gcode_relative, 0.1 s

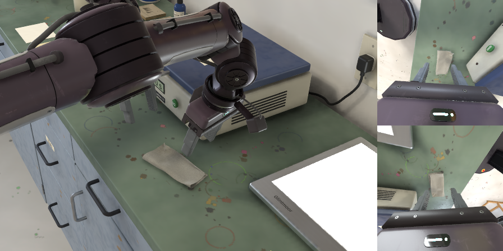R 625 -8 119, -10 33 -94, -96 -28 0, 55. L 578 144 119, 7 -24 -97, 96 28 0, 55. Camera 196 -661 706, 43 70 -58, 85 -52 1

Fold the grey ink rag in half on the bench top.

M2
